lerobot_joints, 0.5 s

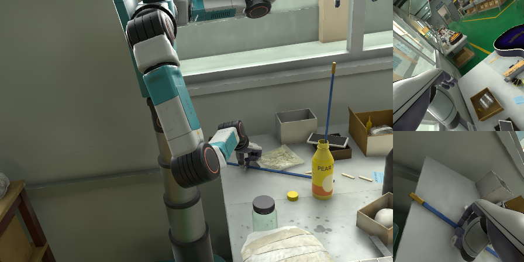R joints 12 34 -72 110 8 -51 20, 257 3 -1, 0 -9 -100, 57 82 -7, 0, tips 18 38 103, 19 55 103, 7 32 70, -8 29 65, -17 31 57. L joints 84 12 -48 78 41 -103 43, 634 32 534, 0 0 -100, -100 0 0, 93, tips 15 10 122, 21 -103 119, 4 -105 123, -13 -106 119, -28 -102 98. Torso joints 545. Camera 145 -1129 751, -4 89 -45, 99 -2 -14
{"right_j1.pos": 12.3, "right_j2.pos": 33.6, "right_j3.pos": -71.5, "right_j4.pos": 110.4, "right_j5.pos": 7.6, "right_j6.pos": -51.5, "right_j7.pos": 20.0, "right_grip.pos": 0, "right_thumb_x.pos": 17.9, "right_thumb_y.pos": 38.1, "right_thumb_z.pos": 103.2, "right_index_x.pos": 19.4, "right_index_y.pos": 55.3, "right_index_z.pos": 102.6, "right_middle_x.pos": 6.8, "right_middle_y.pos": 32.4, "right_middle_z.pos": 70.4, "right_ring_x.pos": -8.3, "right_ring_y.pos": 28.7, "right_ring_z.pos": 65.1, "right_little_x.pos": -16.9, "right_little_y.pos": 30.8, "right_little_z.pos": 56.8, "left_j1.pos": 83.8, "left_j2.pos": 12.4, "left_j3.pos": -48.3, "left_j4.pos": 78.2, "left_j5.pos": 40.8, "left_j6.pos": -102.8, "left_j7.pos": 43.4, "left_grip.pos": 100, "left_thumb_x.pos": 15.0, "left_thumb_y.pos": 9.7, "left_thumb_z.pos": 122.0, "left_index_x.pos": 21.3, "left_index_y.pos": -103.4, "left_index_z.pos": 119.0, "left_middle_x.pos": 4.0, "left_middle_y.pos": -104.9, "left_middle_z.pos": 122.9, "left_ring_x.pos": -12.6, "left_ring_y.pos": -105.6, "left_ring_z.pos": 119.4, "left_little_x.pos": -28.4, "left_little_y.pos": -101.5, "left_little_z.pos": 98.4, "t1.pos": 545.0}

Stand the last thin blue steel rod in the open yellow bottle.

{"right_j1.pos": 8.3, "right_j2.pos": 31.3, "right_j3.pos": -72.3, "right_j4.pos": 112.8, "right_j5.pos": 1.7, "right_j6.pos": -54.9, "right_j7.pos": 21.9, "right_grip.pos": 0, "right_thumb_x.pos": 18.2, "right_thumb_y.pos": 44.9, "right_thumb_z.pos": 99.9, "right_index_x.pos": 20.8, "right_index_y.pos": 47.6, "right_index_z.pos": 99.3, "right_middle_x.pos": 6.7, "right_middle_y.pos": 32.1, "right_middle_z.pos": 70.8, "right_ring_x.pos": -8.4, "right_ring_y.pos": 28.8, "right_ring_z.pos": 62.7, "right_little_x.pos": -16.4, "right_little_y.pos": 30.9, "right_little_z.pos": 57.9, "left_j1.pos": 83.8, "left_j2.pos": 12.4, "left_j3.pos": -48.3, "left_j4.pos": 78.2, "left_j5.pos": 40.8, "left_j6.pos": -102.8, "left_j7.pos": 43.4, "left_grip.pos": 100, "left_thumb_x.pos": 15.0, "left_thumb_y.pos": 9.7, "left_thumb_z.pos": 122.0, "left_index_x.pos": 21.3, "left_index_y.pos": -103.4, "left_index_z.pos": 119.1, "left_middle_x.pos": 3.9, "left_middle_y.pos": -104.9, "left_middle_z.pos": 122.9, "left_ring_x.pos": -12.6, "left_ring_y.pos": -105.6, "left_ring_z.pos": 119.4, "left_little_x.pos": -28.4, "left_little_y.pos": -101.5, "left_little_z.pos": 98.4, "t1.pos": 545.0}
